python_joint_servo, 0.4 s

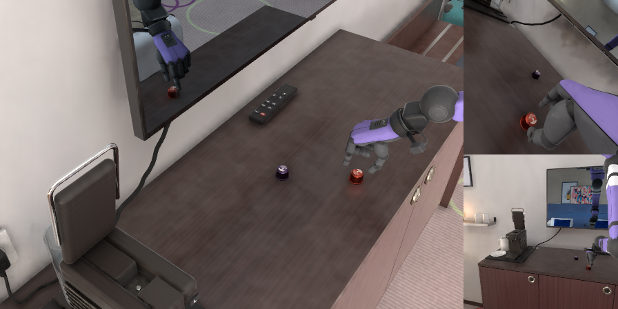R joints 87 -37 120 -12 -41 -3, 73 -242 969, 2 -7 -100, 29 -95 8, 24, tips 15 17 122, 15 77 123, 6 36 87, -9 31 78, -18 32 70. Torso joints 518. Camera 953 51 1779, -60 -45 -66, -60 80 0
arm.servo_j([1.524, -0.653, 2.095, -0.211, -0.724, -0.047])
arm.gripper.move(0.024)
arm.move_thumb(0.015, 0.017, 0.122)
arm.move_index(0.015, 0.077, 0.123)
arm.move_middle(0.006, 0.036, 0.087)
arm.move_ring(-0.009, 0.031, 0.078)
arm.move_little(-0.018, 0.032, 0.070)
torso.move(0.518)

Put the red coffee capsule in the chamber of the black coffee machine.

arm.servo_j([1.501, -0.632, 2.000, -0.178, -0.648, -0.062])
arm.move_index(0.015, 0.078, 0.123)
arm.move_middle(0.006, 0.037, 0.087)
arm.move_little(-0.017, 0.033, 0.071)
